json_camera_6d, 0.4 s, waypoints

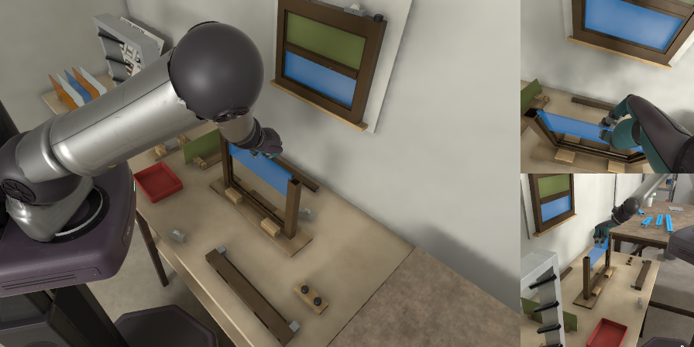R -6 -57 937, -22 46 86, 84 -36 41, 0, tips 15 38 125, 23 51 126, 6 54 125, -10 43 55, -22 42 50. Camera 845, 0 -73 -68
{"arm": {"position": [-0.006, -0.057, 0.937], "rotation": [-0.503, -0.808, 0.307, 0.836, -0.365, 0.410], "gripper": 0.000, "thumb": [0.015, 0.038, 0.125], "index": [0.023, 0.051, 0.126], "middle": [0.006, 0.054, 0.125], "ring": [-0.010, 0.043, 0.055], "little": [-0.022, 0.042, 0.050]}}

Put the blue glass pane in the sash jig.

{"arm": {"position": [-0.006, 0.012, 1.001], "rotation": [-0.502, -0.809, 0.306, 0.837, -0.365, 0.408], "gripper": 0.000, "thumb": [0.020, 0.055, 0.119], "index": [0.020, 0.040, 0.121], "middle": [0.006, 0.049, 0.123], "ring": [-0.011, 0.043, 0.055], "little": [-0.021, 0.042, 0.050]}}
